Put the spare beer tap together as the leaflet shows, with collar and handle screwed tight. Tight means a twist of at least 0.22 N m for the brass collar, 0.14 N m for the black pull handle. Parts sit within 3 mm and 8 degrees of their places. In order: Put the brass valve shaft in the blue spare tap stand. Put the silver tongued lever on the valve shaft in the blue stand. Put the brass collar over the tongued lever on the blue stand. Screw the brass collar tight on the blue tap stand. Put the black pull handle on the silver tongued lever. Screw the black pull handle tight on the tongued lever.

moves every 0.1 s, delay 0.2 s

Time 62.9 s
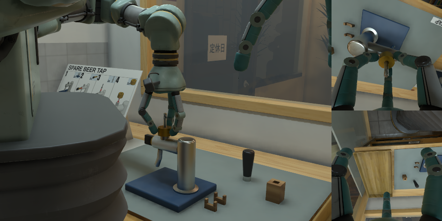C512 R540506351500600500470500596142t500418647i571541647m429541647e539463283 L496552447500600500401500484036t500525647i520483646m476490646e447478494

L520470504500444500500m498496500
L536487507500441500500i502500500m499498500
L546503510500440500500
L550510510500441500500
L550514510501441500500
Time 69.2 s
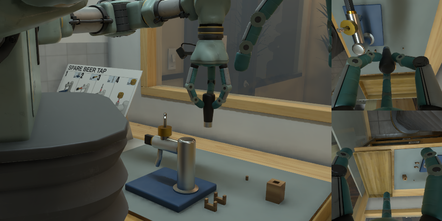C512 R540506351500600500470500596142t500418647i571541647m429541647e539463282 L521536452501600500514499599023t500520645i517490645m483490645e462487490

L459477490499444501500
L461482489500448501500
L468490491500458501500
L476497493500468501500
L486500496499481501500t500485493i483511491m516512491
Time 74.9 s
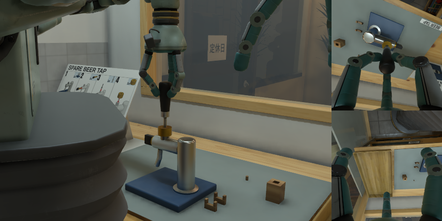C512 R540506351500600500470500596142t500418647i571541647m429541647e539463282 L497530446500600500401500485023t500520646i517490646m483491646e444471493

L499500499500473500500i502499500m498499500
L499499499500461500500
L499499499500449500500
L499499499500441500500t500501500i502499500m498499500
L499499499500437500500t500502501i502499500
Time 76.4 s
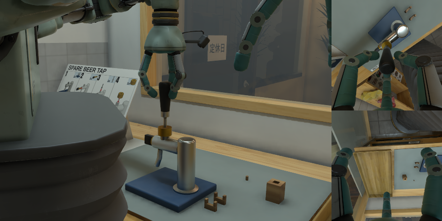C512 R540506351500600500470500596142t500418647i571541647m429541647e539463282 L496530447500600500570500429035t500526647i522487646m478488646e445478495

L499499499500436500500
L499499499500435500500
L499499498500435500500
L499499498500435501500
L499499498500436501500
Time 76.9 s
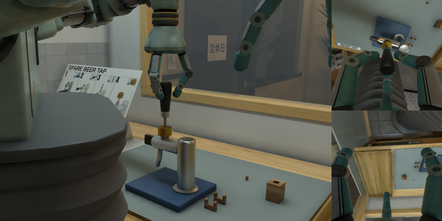C512 R540506351500600500470500596142t500418647i571541647m429541647e539463282 L496531447500600500598500519035t500526647i522487646m478488646e446481495

L499498499500436500500
L499498499501435500500
L499499499501435500500
L499499499500435500500
L499499499500436500500
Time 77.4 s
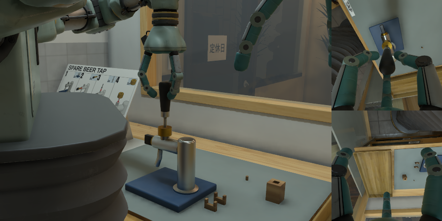C512 R540506351500600500470500596142t500418647i571541647m429541647e539463282 L496530447500600500539500592035t500526647i522487646m478488646e447485495

L499499499500437500500
L499499499500445500500
L499499499500456500500e503504499
L499498499500473500500
hold
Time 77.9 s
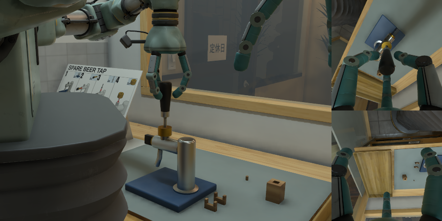C512 R540506351500600500470500596142t500418647i571541647m429541647e539463283 L496531447500600500447500585035t500526647i522487646m478488646e449489495

hold
hold
hold
L499499499500500500500t500495500i494504500m507503500
Li492505500m508504500
L499499499500501500500t500495500i497502500m504502500
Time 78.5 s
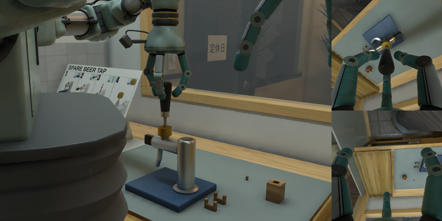C512 R540506351500600500470500596142t500418647i571541647m429541647e539463282 L496530447500600500429500570035t500526647i522487646m478488646e449489495

L499498499500505500500t500495500m499500500
L499499499500514500500t500497500i499501500m502501500
L499499499500526500500t500495497i491505496m510505496
L499499499500542500500t500489494i483510492m518510491
L500499498500555500500t500485492i479512488m523512487
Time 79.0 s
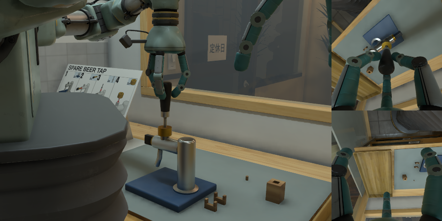C512 R540506351500600500470500596142t500418647i571541647m429541647e539463282 L496530447500600500433500574026t500519647i518489647m481489647e449489495

L499498498500563500500
L499498498500566499500t500491496i487508493m517507492
L499498499500567499500t500490495i486508492m518507491
L499498499500567500500t500488494i484509491m520508490
L499497498500567500500t500486493i482510489m522510488
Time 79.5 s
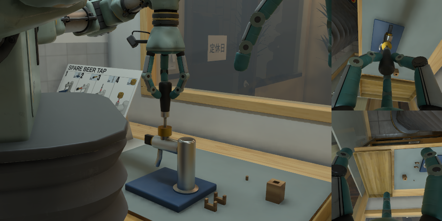C512 R540506351500600500470500596142t500418647i571541647m429541647e539463283 L496531447500600500506500600022t500519646i516491646m482491647e448486495

L499497498500567500500i481510489
L499497498500567500500
L499497498500567499500
L499497498500567499500
L498497498500568499500
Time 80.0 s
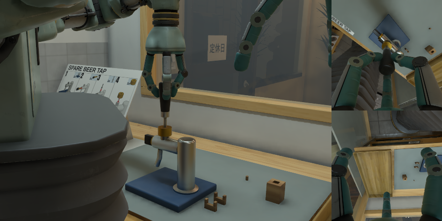C512 R540506351500600500470500596142t500418647i571541647m429541647e539463282 L496531447500600500588501547022t500519646i516491646m482491647e447482495

L498497498500568500500
L498497498500567500500
L498497498500567500500e500489498
L498497498500567500500
L498497498500567500500
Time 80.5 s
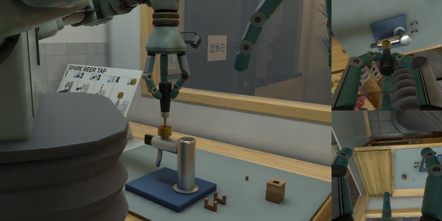C512 R540506351500600500471500596142t500418647i571541647m429541647e539463282 L497531447500600500586500449022t500519646i516491646m483491647e446479495

L498498499500567500500
L498498499500567500500
L498498499500567500500
L498497499500567500500
L498497499500568500500
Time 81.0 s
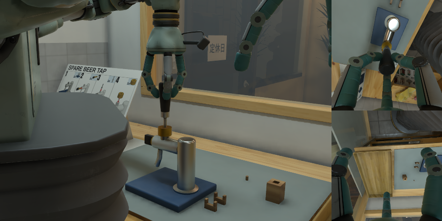C512 R540506351500600500471500596142t500418647i571541647m429541647e539463282 L497531446500600500502500400022t500519646i516491646m483491646e445475494

L499497499500568500500
L499497499500566500500i480509489m522509487
L499497499500556500500
L499497499500544500500e501492498
L499497499500527500500t500488495i483508491m520508490
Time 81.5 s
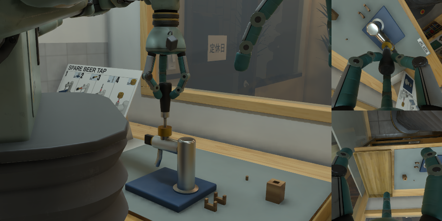C512 R540506351500600500470500596142t500418647i571541647m429541647e539463282 L496531446500600500416500446022t500519646i516491646m483491647e445472494

L499497499500513500500t500491496i486506493m517506492
hold
hold
hold
hold
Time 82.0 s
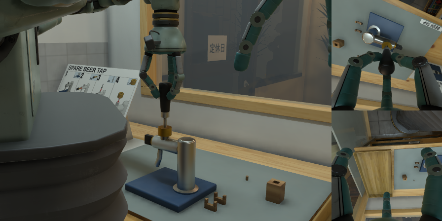C512 R540506351500600500470500596142t500418647i571541647m429541647e539463282 L496531446500600500401500484022t500519646i517491646m483490647e444471493

hold
L499496499
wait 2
Lt500495498i492503497m509504496
L499497498500498500500t500499500i499500500m501500500
L499497498500494500500t500501500i501499500m499499500
L499498498500487500500t500503500i502499500m498499500
L499498499500474500500t500504499i503498499m497499499
L499499499500461500500i503498499m497499499
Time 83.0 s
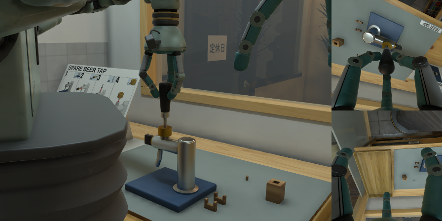C512 R540506351500600500470500596142t500418647i571541647m429541647e539463282 L496530446500600500402500480026t500520646i518490647m481489648e444471493

L499499499501449500500t500502500
L499499499501442500500t500502500i502499500m498499500
L499498499500438500500t500502501m499499500
L499499499500436500500
L499499500500435500500
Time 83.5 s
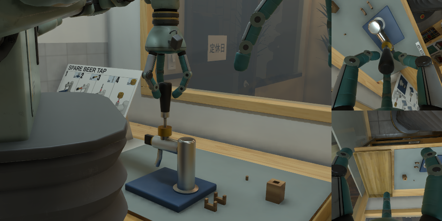C512 R540506351500600500470500596142t500418647i571541647m429541647e539463282 L496530446500600500436500423034t500525646i522488646m478488647e445472494

L499499499500435500500
L499499499500435500500i501499501e503505500
L499499499500436500500
L499499499501436500500
L499498499501436500500
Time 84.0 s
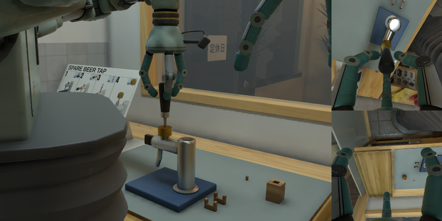C512 R540506351500600500470500596142t500418647i571541647m429541647e539463282 L496530446500600500529500404036t500526647i522487646m477487647e445476494

L499498499500435500500
L499498499500435500500
L499499499500435500500
L499499498500435500500
L500499498500436500500
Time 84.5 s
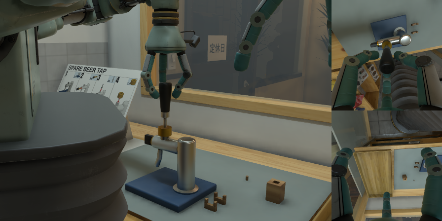C512 R540506351500600500470500596142t500418647i571541647m429541647e539463282 L496530447500600500596500470036t500526647i523487647m477487647e446479495

L499498498500436500500
L499498499500436500500e504505499
L499499499501435500500
L499499499501435500500
L499499498500435500500
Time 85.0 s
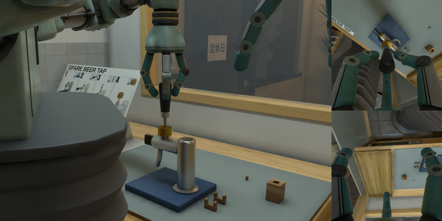C512 R540506351500600500470500596142t500418647i571541647m429541647e539463282 L496530446500600499578500563036t500526647i523487647m477487647e447482495

L499499499500435500500
L499499499500435500500
L500499499500436500500
L499498499500437500500
L499498499500445500500
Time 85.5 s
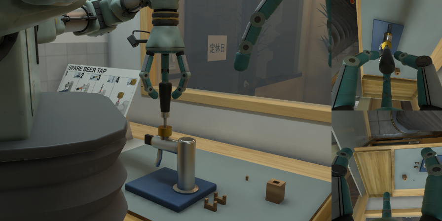C512 R540506351500600500470500596142t500418647i571541647m429541647e539463282 L496530446500600500490500600036t500526647i523487647m477487647e448486495

L499498499500456500500
L499499499500473500500
hold
hold
hold
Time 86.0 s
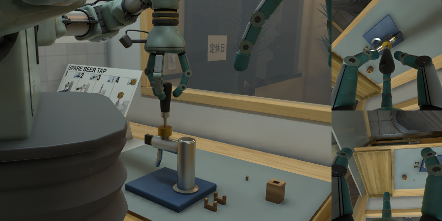C512 R540506351500600500470500596142t500418647i571541647m429541647e539463282 L496530446500600500429500571036t500526647i523487647m477487647e449490495

hold
hold
hold
L499499499
hold
L499500499
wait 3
Lt500496500i496503500m504502500
Lt500495500i495503500m509505500
L499499499500501500500t500495500i495503500m504502500
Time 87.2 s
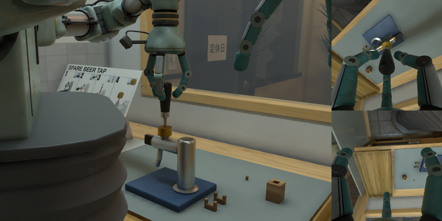C512 R540506351500600500470500596142t500418647i571541647m429541647e539463282 L496531446500600500429500570036t500526647i523487647m477487647e449490495

L499499499500505500500t500495500i495503500m505503500
L499499499500514500500t500495500i495503500m500500499
L499498499500525500500t500496498i494503497m507504497
L499499499500541500500t500492496i489507494m513507494
L499499499500555500500t500489494i486509491m518509491
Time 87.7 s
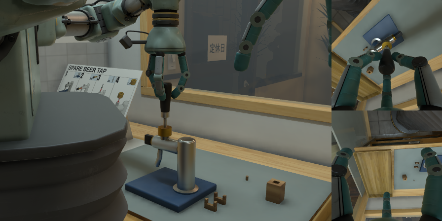C512 R540506351500600500470500596142t500418647i571541647m429541647e539463282 L496531446500600500433500574025t500520647i517490648m481490647e449490495

L499498499500563500500
L499498499500566500500
L499497499500567500500t500488494i485510491m518509490
L499497498500567500500t500487493i483511490m520510489
L499497498500567500500t500485493i481512489m522511488
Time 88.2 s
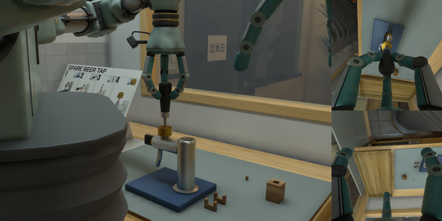C512 R540506351500600500471500596142t500418647i571541647m429541647e539463282 L496531447500600500506500600022t500519646i516490646m482491647e448486495

L499497498500567499500m522510488
L499497499500568499500e498489499
L498497499500568500500
L498497498500567500500
L498497498500567500500
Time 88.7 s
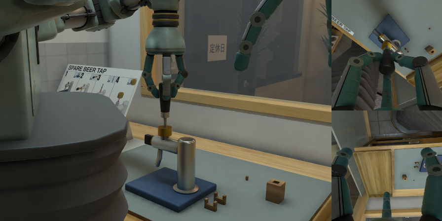C512 R540506351500600500470500596142t500418647i571541647m429541647e539463282 L496531447500600500588500547022t500519646i516491646m483491646e447482495

L498497498500567500500
L499497498500567500500
L499497498500567500500
L499497498500567500500
L498497498500568500500
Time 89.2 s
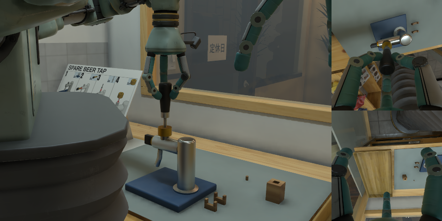C512 R540506351500600500471500596142t500418647i571541647m429541647e539463282 L496531447500600500586500449022t500519646i517491646m483491646e446478495

L498497498500568500500e499488498
L498497498500567500500
L498497498500567500500
L498497498500567500500
L498497498500567500500
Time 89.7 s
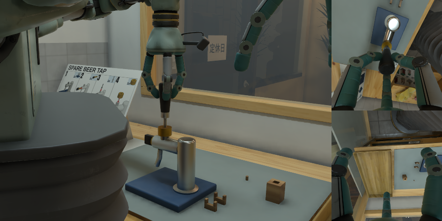C512 R540506351500600500470500596142t500418647i571541647m429541647e539463282 L496531446500600500502500400022t500519646i517491647m484491646e445474494

L499497499500567500500
L499497499500566500500i480511488
L499497499500557500500
L499497498500545500500
L499497498500527500500t500488494i483510490m518510491
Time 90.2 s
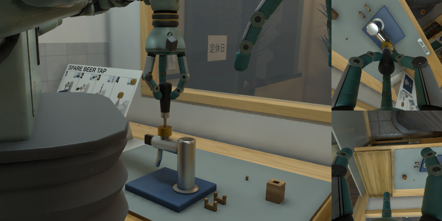C512 R540506351500600500471500596142t500418647i571541647m429541647e539463282 L496531446500600500416500446022t500519646i517491647m484490646e444472494

L499497498500513500500t500490496i486508492m515508493
hold
Lm516508492
L499497499t500490495
hold
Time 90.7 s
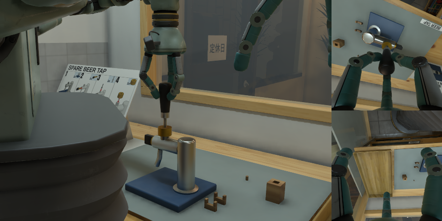C512 R540506351500600500470500596142t500418647i571541647m429541647e539463282 L496531446500600500401500484022t500519646i516490647m483491647e444471494

Lt500492496i490506494m512506494
Lt500497499i496502498m504502498
L499498499500498500500t500501500i501500500m499500500
L499498499500494500500t500502500i501499500m498499500
L499498499500487500500t500503500i502499500m497499500
L499498499500474500500t500504500i503498500m497498500
L499499499500461500500t500504500i504498500m496498500
L499499499500449500500m498498500
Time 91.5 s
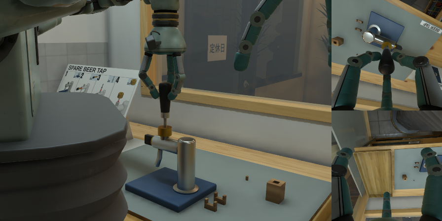C512 R540506351500600500470500596142t500418647i571541647m429541647e539463282 L496531446500600500402500478028t500522646i519489647m480489647e444471494

L498499499500442500500
L498499499500437500500e502504500
L499499499500436500500
L499499499500435500500
L499498499500435500500
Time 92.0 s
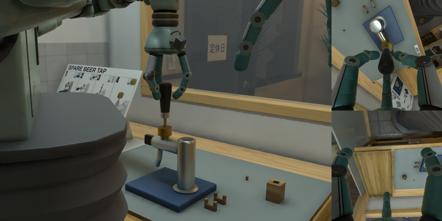C512 R540506351500600500470500596142t500418647i571541647m429541647e539463282 L496531446500600500444500417036t500526647i522487647m477487647e444473494

L499498499500435500500
L499499499500436500500
L500499499500436500500
L499499499500436500500
L499499499500435500500
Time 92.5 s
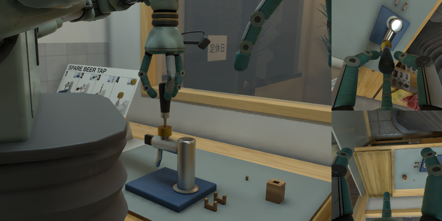C512 R540506351500600500470500596142t500418647i571541647m429541647e539463282 L496531446500600500538500407036t500526647i523487647m477487647e445476494

L499499499500435500500
L499499498500435500500e505505499
L499499498500435500500
L499499499500435501500
L499499499500436501500
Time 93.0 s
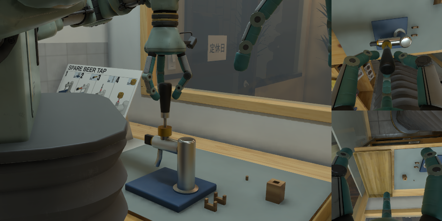C512 R540506351500600500470500596142t500418647i571541647m429541647e539463282 L496531447500600499598500480036t500526647i523487647m477487647e446480495

L500498499500436500500
L499498499501436500500
L499499499501435500500
L499499499500435500500
L499499498500435500500
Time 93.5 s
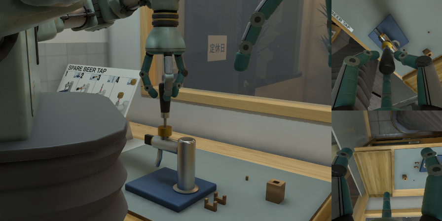C512 R540506351500600500470500596142t500418647i571541647m429541647e539463282 L496531447500600500571500570036t500526647i523487647m477487647e447483495

L499499498500435500500
L499499498500436500500
L499499499500437500500e504507499
L499498499500445500500
L499498499500456500500
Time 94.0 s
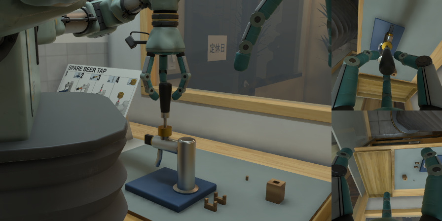C512 R540506351500600500470500596142t500418647i571541647m429541647e539463282 L496531446500600500480500598036t500526647i523487647m477487647e448488495

L499499499500473500500
hold
hold
hold
hold
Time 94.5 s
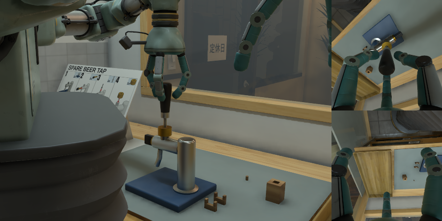C512 R540506351500600500470500596142t500418647i571541647m429541647e539463282 L496531446500600500429500570036t500526647i523487647m477487647e449490495

L499498499500500500500t500495500i495503499m506503499
hold
L499498499500501500500t500495500i495503500
L499499499500505500500t500495500i496502500m500501500
L499499499500514500500t500495500i496502500
L499499499500525500500t500497499i496503498m505503498
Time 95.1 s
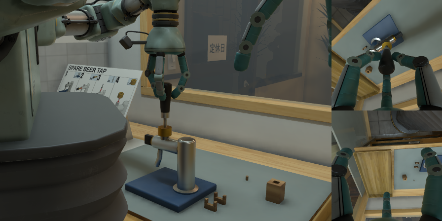C512 R540506351500600500470500596142t500418647i571541647m429541647e539463282 L496531446500600500429500570026t500521647i518490647m481489647e449489495

L500499499500541500500t500492496i489507494m514507494
L500499499500555500500t500489494i487509492m518508491
L500499499500564500500m517507492
L499498499500567499500m516507493
L499498498500567499500t500488494i485510491m517508491
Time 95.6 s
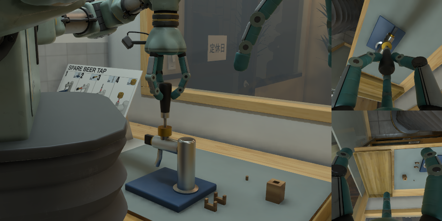C512 R540506351500600500470500596142t500418647i571541647m429541647e539463282 L496531447500600500476500597023t500519646i516490646m482491646e448488495

L499498498500567500500t500487493i483511490m519509490
L499498498500567500500t500485493i482511489m521510489
L499498498500567500500
L499498498500567499500
L499498498500567500500
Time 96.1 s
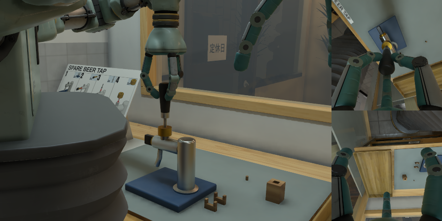C512 R540506351500600500471500596142t500418647i571541647m429541647e539463282 L496531447500600500570501571022t500519646i516491646m483491646e447484495

L498498498500567500500
L498497499500567500500
L498497499500568500500
L499497499500568499500e499489498
L498497498500567499500
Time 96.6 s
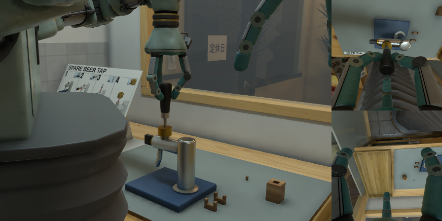C512 R540506351500600500470500596142t500418647i571541647m429541647e539463282 L496531447500600500598500478022t500519646i517491646m483491646e446480495

L498497498500567499500
L498497499500567500500
L498497499500567500500
L498497499500567500500
L498497499500567500500
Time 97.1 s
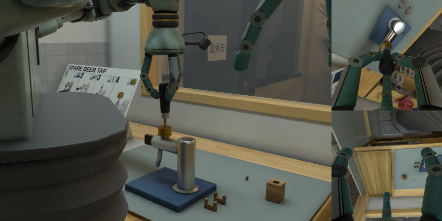C512 R540506351500600500471500596142t500418647i571541647m429541647e539463282 L496531446500600500532500405022t500519646i517491646m483491646e445476494

L498497499500567500500
L499497499500567500500
L499497499500567500500e501491498
L499497499500566500500
L499497499500557499500
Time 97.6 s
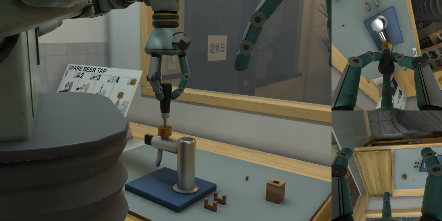C512 R540506351500600500471500596142t500418647i571541647m429541647e539463282 L496531446500600500436500423022t500519646i517491646m484490646e444474494

L499497499500545500500
L499497499500527500500t500488494i483509491m517508491
L499497499500513500500
hold
hold
